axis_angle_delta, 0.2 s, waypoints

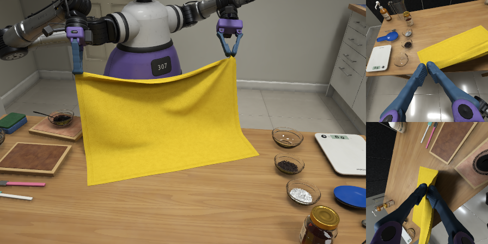R 390 -487 1010, 46 -32 -83, -72 41 -56, 2. L 590 -18 1026, 58 -48 -66, -59 -80 6, 1. Camera 1231 -802 1356, -64 56 -53, 65 76 2

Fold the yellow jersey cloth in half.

right position: -0.4 -0.3 -3.5; rotation: 0.21 0.90 -0.38 6.5; gripper: 0.0
left position: -0.1 -0.3 -4.2; rotation: -0.70 0.27 0.66 4.0; gripper: 0.0
